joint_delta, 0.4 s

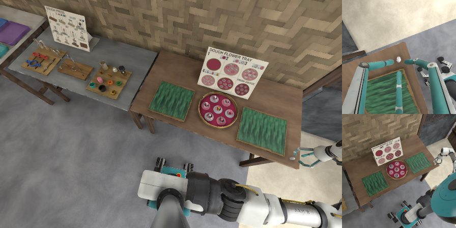R joints 45 94 -65 59 -76 73 24, 336 -769 82, 0 0 -100, -51 86 0, 36, tips 0 -24 200, 21 12 200, -21 13 200. Torso joints 377. Base. Camera 52 -3 1078, 39 8 -92, 20 -98 -1

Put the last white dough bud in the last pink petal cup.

R491496490496507482497501t500500500i500500500m500500500 B500500500
